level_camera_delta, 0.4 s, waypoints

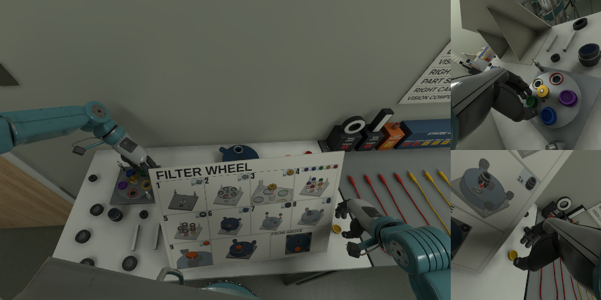R 324 567 184, 0 100 0, 13 0 99, 35, tips 15 22 125, 24 71 126, 7 72 126. L -272 580 364, 0 100 0, -94 0 35, 30, tips 14 -22 125, 24 -68 125, 6 -67 125. Base. Head 10 52. Camera 619, 0 79 61, 100 0 0

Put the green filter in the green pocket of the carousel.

R500503500500500500501t500500500m500501500 L501501500500500500504t501501500i500496500m500496501 B500500500
